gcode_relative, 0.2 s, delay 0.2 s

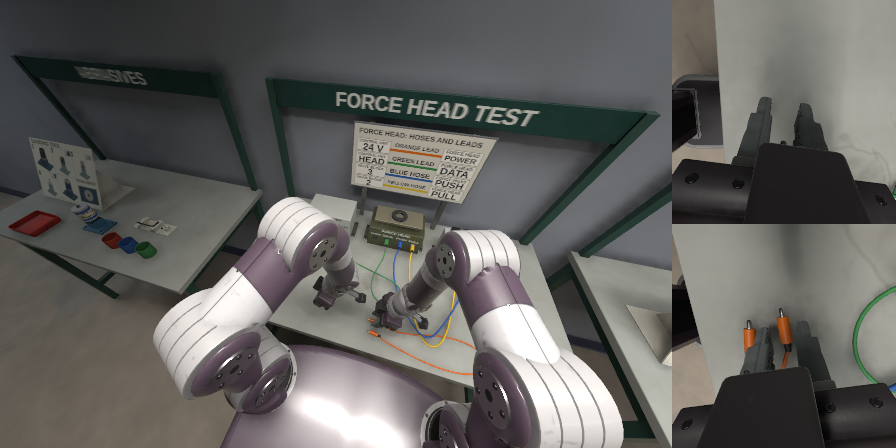R 321 -28 881, -1 34 -94, 100 4 1, 26. L 309 162 945, 6 35 -93, 99 -16 0, 26. Base. Camera 18 23 1643, 65 19 -73, 29 -96 0

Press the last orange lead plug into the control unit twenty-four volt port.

T1 G91 G1 X-0.2 Y-0.3 Z-3.0
